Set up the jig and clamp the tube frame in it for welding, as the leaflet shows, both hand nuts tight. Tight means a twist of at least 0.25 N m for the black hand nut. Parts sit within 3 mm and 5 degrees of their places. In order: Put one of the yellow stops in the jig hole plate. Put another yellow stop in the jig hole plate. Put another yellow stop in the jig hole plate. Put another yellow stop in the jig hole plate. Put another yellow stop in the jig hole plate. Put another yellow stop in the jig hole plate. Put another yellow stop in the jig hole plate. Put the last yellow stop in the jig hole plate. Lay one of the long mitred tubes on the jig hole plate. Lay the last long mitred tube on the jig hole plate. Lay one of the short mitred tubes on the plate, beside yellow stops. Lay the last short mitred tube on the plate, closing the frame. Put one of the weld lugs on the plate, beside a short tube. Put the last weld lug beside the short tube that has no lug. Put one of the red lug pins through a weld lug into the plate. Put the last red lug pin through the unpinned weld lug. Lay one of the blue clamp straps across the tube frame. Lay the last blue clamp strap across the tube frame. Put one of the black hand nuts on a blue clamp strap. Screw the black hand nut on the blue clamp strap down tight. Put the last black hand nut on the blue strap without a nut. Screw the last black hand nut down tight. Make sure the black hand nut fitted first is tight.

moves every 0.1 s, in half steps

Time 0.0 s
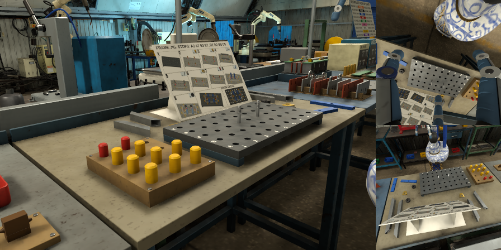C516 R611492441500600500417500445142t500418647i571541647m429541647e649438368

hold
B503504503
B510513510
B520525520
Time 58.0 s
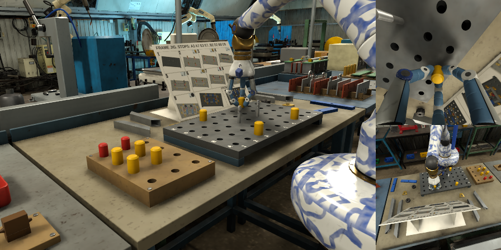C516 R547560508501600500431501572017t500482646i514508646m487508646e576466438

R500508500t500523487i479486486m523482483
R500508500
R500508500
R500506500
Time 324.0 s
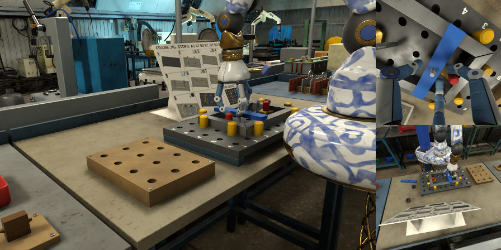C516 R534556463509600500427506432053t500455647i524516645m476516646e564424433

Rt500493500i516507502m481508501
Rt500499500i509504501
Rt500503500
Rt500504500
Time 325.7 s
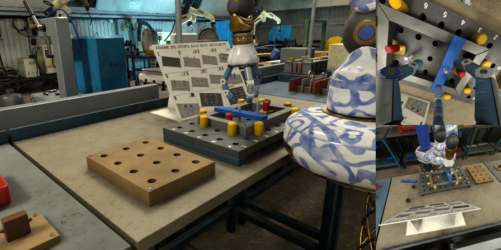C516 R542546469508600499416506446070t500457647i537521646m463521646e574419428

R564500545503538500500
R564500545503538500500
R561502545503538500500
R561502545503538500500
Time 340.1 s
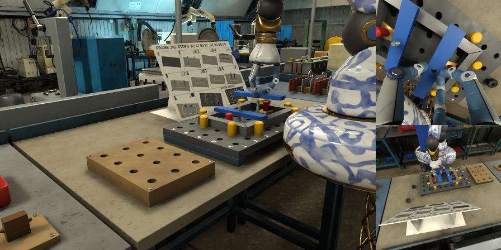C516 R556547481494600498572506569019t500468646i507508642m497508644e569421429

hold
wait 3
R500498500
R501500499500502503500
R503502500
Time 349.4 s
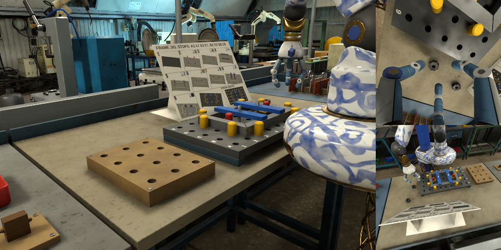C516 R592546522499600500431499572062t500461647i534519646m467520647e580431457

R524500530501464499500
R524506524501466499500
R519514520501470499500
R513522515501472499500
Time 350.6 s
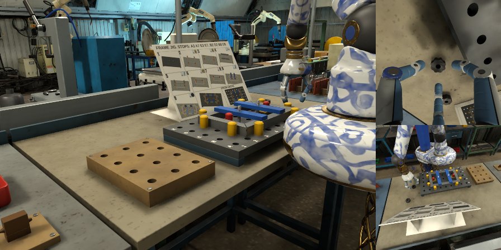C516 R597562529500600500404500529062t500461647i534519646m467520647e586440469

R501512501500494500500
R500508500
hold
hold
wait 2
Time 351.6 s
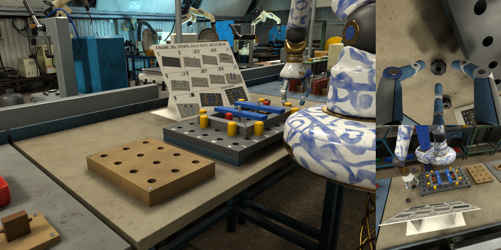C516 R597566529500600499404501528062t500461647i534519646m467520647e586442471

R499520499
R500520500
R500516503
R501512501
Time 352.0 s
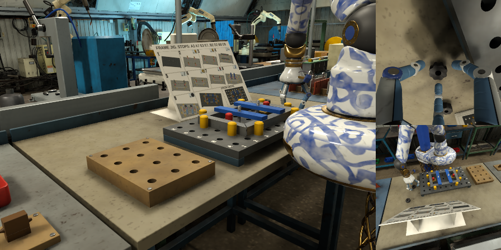C516 R597570529500600499404500528062t500461647i534519646m467520647e586445473

R500510500
hold
R500504500
hold
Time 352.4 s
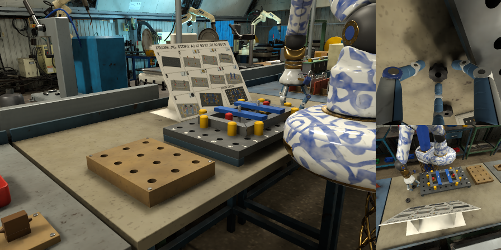C516 R597571529500600499404500528062t500461647i534519646m467520647e586445474

hold
R500498500
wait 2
Rt500503500i498499500m503498500
Rt500506500i496498500m504497500
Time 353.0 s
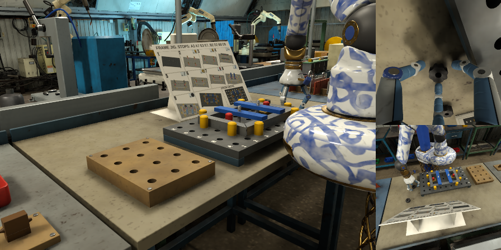C516 R597571529500600499404500528059t500463647i533519646m468519647e586445474

Rm505497500
R499498499t500506500i496498500m505497500
Rt500506500i496498500m505497500
Rt500506500i496498500m505497500
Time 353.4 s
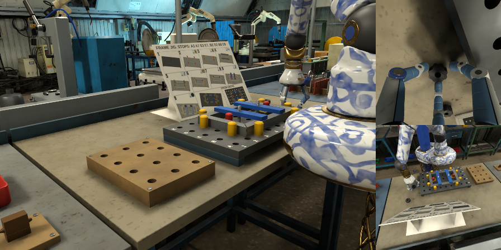C516 R597571529500600500404500528045t500471647i528516646m474515647e586445474

Rt500506500i496498500m505497500
Rt500506500i496497500m505497500
Rt500506500i496497500m505497500
Rt500500499i496498500m501499499
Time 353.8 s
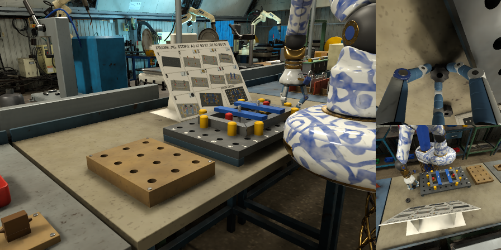C516 R597571529500600500404500528036t500476647i524514647m478513647e586445474

Rt500499499i499499500m500500499
Rt500508497i493496497m510494496
Rt500515495i485491493m518490492
Rt500515495i485491493
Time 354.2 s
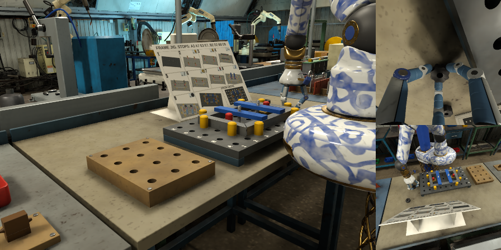C516 R597571529500600499404500528033t500478646i523513646m480513646e586445474

Rt500513495i485491493
Ri484491493
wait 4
R500488500
R501474501
R500458500
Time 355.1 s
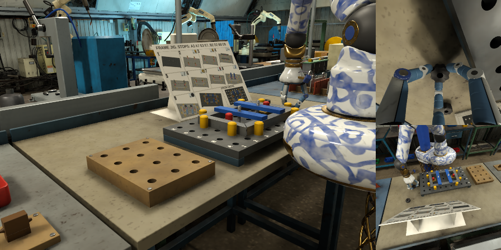C516 R597569529500600499404501527032t500478646i523513646m480513646e586444473

R499446501
R500432500
R499420499500498500500t500513495i483491493m517490492
R491410489500490500500
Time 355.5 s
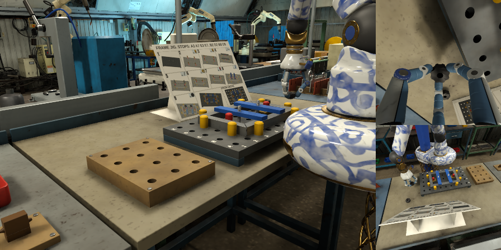C516 R597555529500600500404500527032t500478646i523513646m480513646e586437466

R481412482500480500500t500515493i481490491m519488490
R473438473500472500500t500517493i479489490m521487489
R467470467500466500500t500517492i478488489m522487488
R466490466497462500500t500515493i482489491m520489490
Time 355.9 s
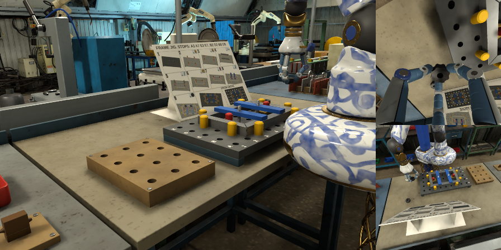C516 R592542524500600501400500509032t500479646i522514646m479512646e586429456

R465496465497462500500t500513495i484490493m518490492
R466500463500462500500t500512495i485491493m517491492
R466500463500462500500
R467500465500462500500
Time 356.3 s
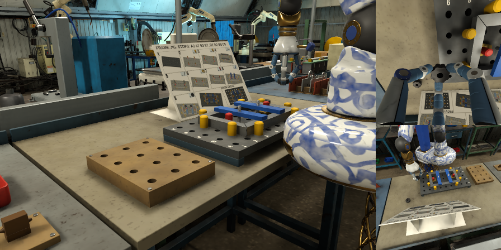C516 R584542517500600501402501482032t500478646i522514646m479513646e585426451

R467500465499462501500
R469500463499464501500
R469500463499464499500
R467500465500462500500
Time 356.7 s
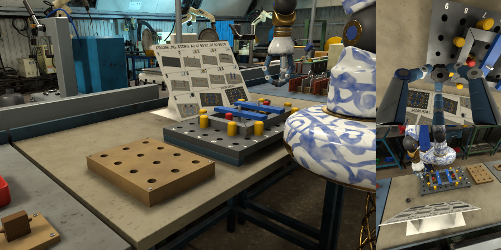C516 R577542510500600500410500456032t500478646i522514646m479513646e585424446

R465500465500462500500
R466500463500464500500
R467498462499464501500
R469500463499462501500
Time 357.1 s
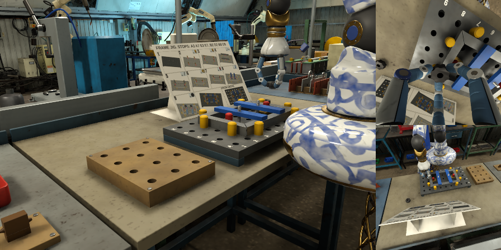C516 R570542502500600501425500434032t500478646i522514646m479513646e585422441

R470500464497462500500
R467500465499462499500m517492492
R467500465500464500500
R467500465500464500500
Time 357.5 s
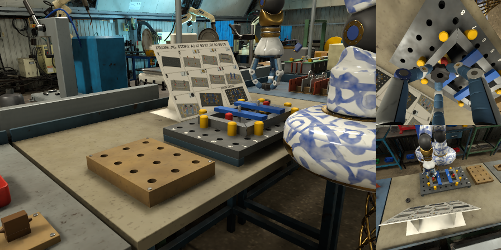C516 R562542495500600500446500416032t500478646i523514646m479513646e584420438

R467500465499462501500
R465498465499462501500
R465498465500462500500
R465498465500464500500
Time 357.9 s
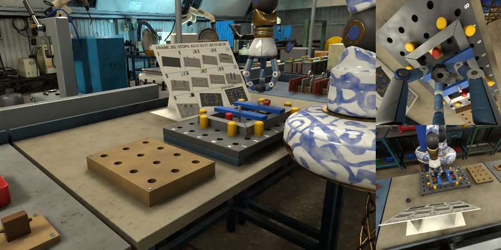C516 R555542487500600500471500404032t500478646i523514646m480513646e583419434

R466500466499464501500
R470498467499464501500
R472498469500466500500
R472498469500468500500
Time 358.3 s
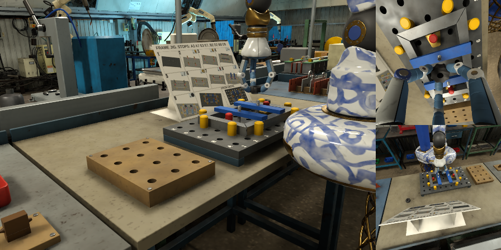C516 R548542480500600500496500400032t500478646i523514646m480513646e583419432

R473498470499470501500
R475498471499472501500
R475500474500474500500
R476502476500476500500
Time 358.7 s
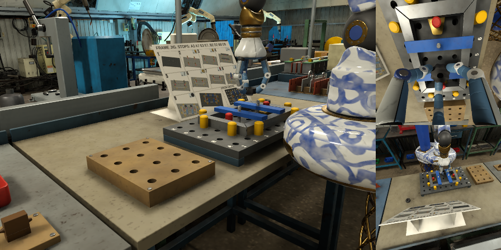C516 R542542474500600500517500401032t500478646i523514646m480513646e582418430

R479502475500476500500
R482500478500478500500i484492493m518493492
R482498481499480501500
R484500482499482501500
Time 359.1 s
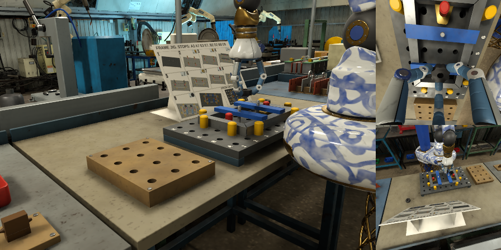C516 R538542469500600500532500405032t500479646i523514646m480513646e581418429

R487500485500482500500
R485500486500484500500
R484500488500486500500
R487502488500488500500
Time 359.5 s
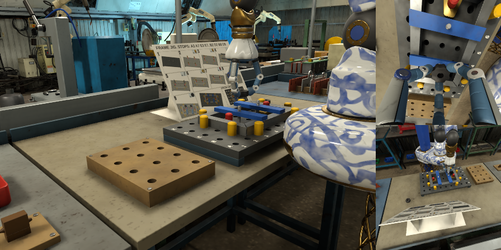C516 R535542466500600500543500410032t500479646i523514646m480514646e580418429

R491504489500490500500
R495510493500494500500
R497514497500496500500
R499512499
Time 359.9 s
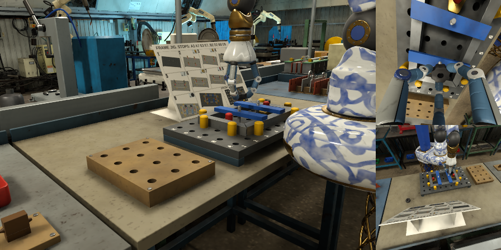C516 R534544464500600500548500412032t500479646i523514646m480514646e579419430

R500510500
hold
hold
hold
hold
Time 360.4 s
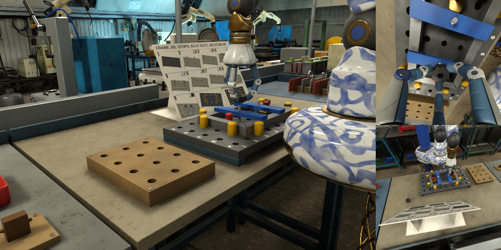C516 R534546464500600500548500412032t500479646i523514646m480514646e578419431

Rt501512495i483492493m517492493
hold
hold
hold
R500502500
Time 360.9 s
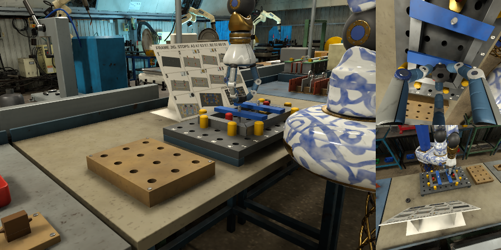C516 R534546464500600500548500412032t500479646i523514646m480514647e578419431

R500504500
R500506500501500499500
R500506500
R500504500
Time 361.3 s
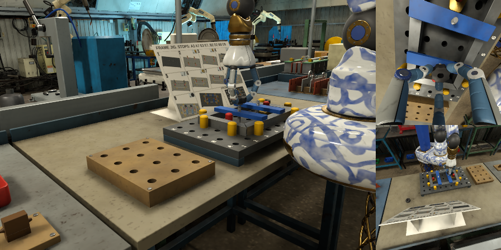C516 R534547464501600501548500412032t500479646i523514646m480514647e578419431

R499504501
R500506500
R500506500t501511495i482492492m517491492
R500506500
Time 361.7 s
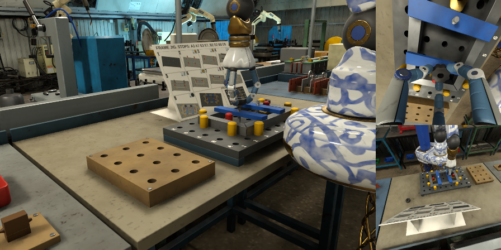C516 R534548464501600501548500412032t500479646i523515646m480514647e577420432

R500504500
R500506500
R500506500t501510495i482491492m518492492
R500504500t501510495
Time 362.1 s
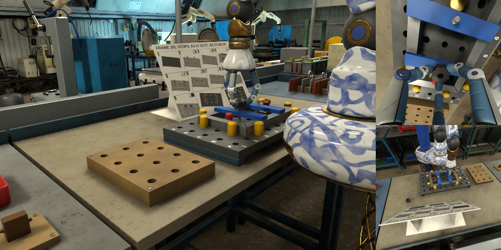C516 R534549464501600501548500412032t500479646i522515646m479513647e576420433

R499504499t501510496
R499504499t501510496
R500506500
R500506500t501512495i480490491m520492491
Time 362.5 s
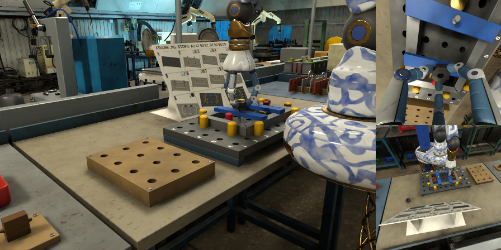C516 R534550464501600501548500412032t500479646i522515646m480513647e576420434

R500506500t501514494i478488490m522491489
R500500500t501516492i476487488m524489487
Rt501516493i478488489
Rt501516493i479489490m524490488
Rt501515493
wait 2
R499500499500502500500t501512495i482491493m519492491
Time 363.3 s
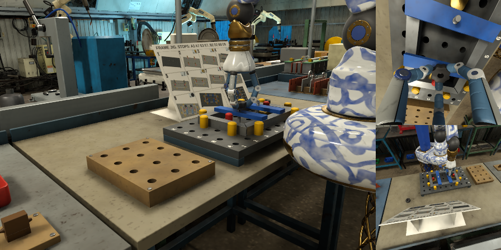C516 R534550464501600501548500412032t500479646i523515646m480513646e576420434

R500500500500512500500t501510496i485492494m517493493
R500500500500528500500t501510496i483492493
R501502499500548500500t501510496i480491492
R503502500501566501500t501510495i480491491
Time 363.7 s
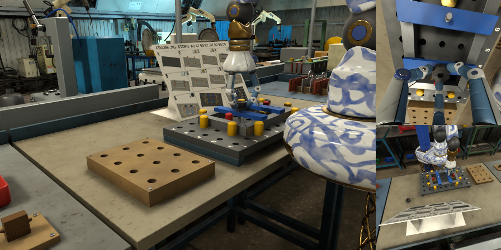C516 R534550465501600500531500405032t500479646i523514646m480514646e575420433

R503500500501584501500t501512495i478490490m519492491
R504500498500598500500t501514494i476489489m521491490
R504502498500604500500t501516493i475488488m523490488
R506502497500606500500t501516493i476489488
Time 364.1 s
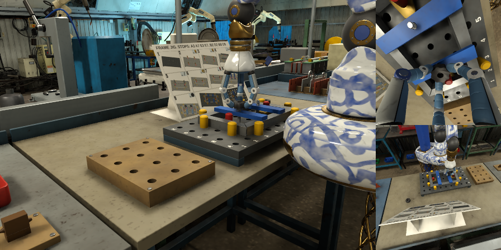C516 R535550466501600500465501406032t500479646i523514646m480513646e574420431

R504500496503606500500t501516493i478490490
R504500496501606499500t501516493i477490489
R504502493500606500500t501516493
R504502493501606501500t501516493
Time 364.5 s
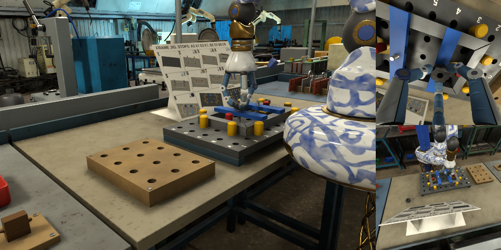C516 R537550466501600500410501456032t500479646i522514646m480513646e572420429

R502500491501606501500t501516493
R500500492500606500500t501515493
R500502492500606500500t501515493i477488489
R498502490500606500500t501515493
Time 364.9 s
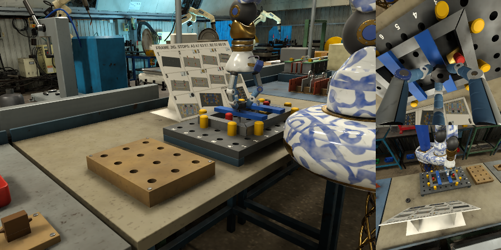C516 R539551464501600500404501530032t500479646i522515646m479513647e571420427

R497502492500606500500t501515493i479488490
R495500493500606500500
R495500493503606500500
R495502493503606500500
